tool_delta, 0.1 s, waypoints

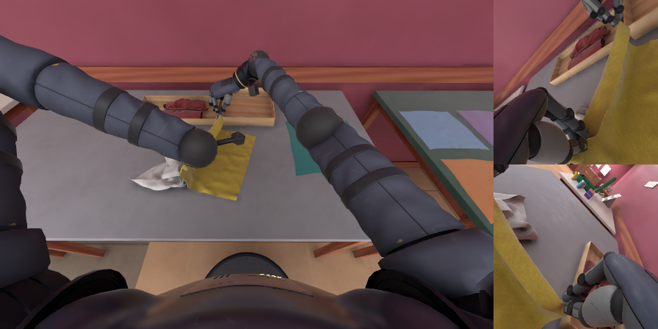R -108 402 544, -24 97 7, -97 -23 -9, 0, tips 15 39 125, 24 49 125, 8 51 126, -10 43 56, -22 42 51. L -173 403 311, -25 97 6, 45 17 -88, 0, tips 14 -37 125, 24 -49 125, 6 -51 126, -10 -43 56, -22 -41 51. Base. Head 0 54. Camera 522, 0 81 58, 100 0 0

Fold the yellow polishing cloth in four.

R508480498497500501501t500514495i498493497m499493497r500500500l500500500 L516515497501499500501t501485495i498507497m499508496r500500500l500500501 B500500500
